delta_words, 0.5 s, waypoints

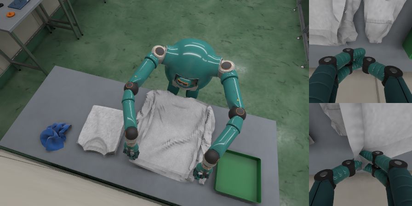R -140 1130 220, -9 94 -33, 96 0 -28, 0, tips 0 -5 142, 12 8 145, -12 8 144. L 277 1130 98, -10 94 -33, 96 0 -28, 0, tips 0 -1 141, 12 0 143, -12 -2 144. Base. Camera 1218, 1 88 47, 100 -1 0

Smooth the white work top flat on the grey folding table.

R right 0t500518489i500485493m500485492 L left 8 down 35 away 3 tipaway 6 tipleft 4 open 17t500521505i500481504m500483502
